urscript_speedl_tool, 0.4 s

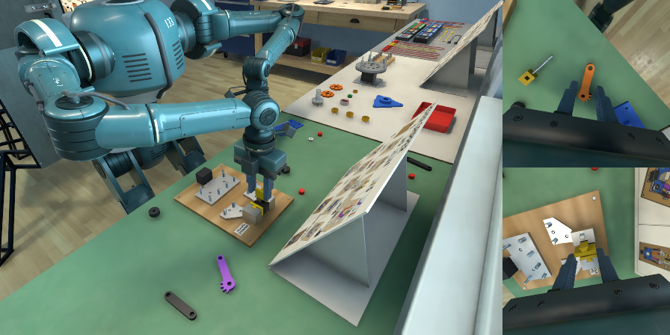R 9 455 500, 0 100 -1, 78 0 -63, 35. L 10 481 813, 0 100 0, 15 0 99, 30. Base. Camera 1352, -1 61 79, 100 2 0

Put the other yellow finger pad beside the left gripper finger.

speedl(in_tool([0.005, 0.000, 0.014, -0.01, -0.01, -0.06]), a=5) # right
rq_move(205) # right
speedl(in_tool([0.000, 0.000, 0.000, 0.00, 0.00, 0.00]), a=5) # left
rq_move(185) # left
set_base([0.000, 0.000, 0.000])
